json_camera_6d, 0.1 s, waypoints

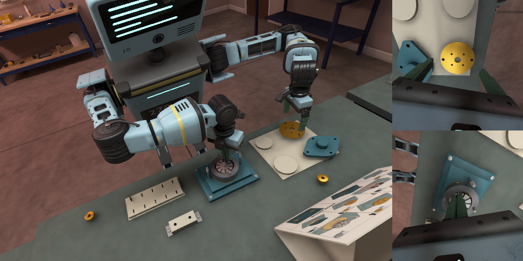R 109 91 757, 16 73 67, 84 26 -48, 2. L 391 -48 853, 16 73 67, -17 -64 75, 110. Base. Camera 676, -16 -73 -67
{"right": {"position": [0.109, 0.091, 0.757], "rotation": [0.523, -0.635, 0.568, 0.837, 0.255, -0.484], "gripper": 0.002}, "left": {"position": [0.391, -0.048, 0.853], "rotation": [-0.973, 0.232, -0.017, -0.167, -0.644, 0.746], "gripper": 0.110}, "base": [0.000, 0.000, 0.000]}

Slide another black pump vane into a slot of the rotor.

{"right": {"position": [0.110, 0.095, 0.761], "rotation": [0.515, -0.638, 0.573, 0.842, 0.251, -0.478], "gripper": 0.000}, "left": {"position": [0.390, -0.048, 0.852], "rotation": [-0.973, 0.232, -0.017, -0.167, -0.644, 0.746], "gripper": 0.110}, "base": [0.000, 0.000, -0.001]}
